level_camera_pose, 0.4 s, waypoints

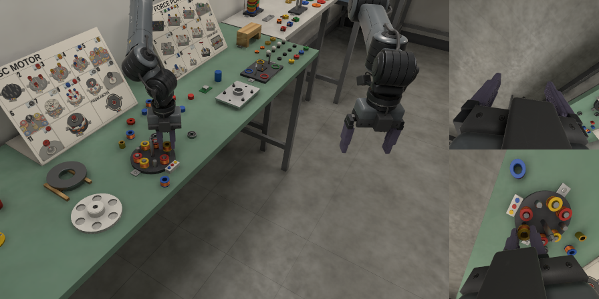R -158 728 869, 0 100 0, -99 0 -12, 25. L 354 561 675, 0 100 0, -100 0 0, 94. Base. Camera 788, 2 65 76, 100 -3 0
R461682467500600500401500488025 L589640419500600500400500500094 B500500500

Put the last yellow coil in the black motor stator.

R461683467500600500401500488019 L588640419
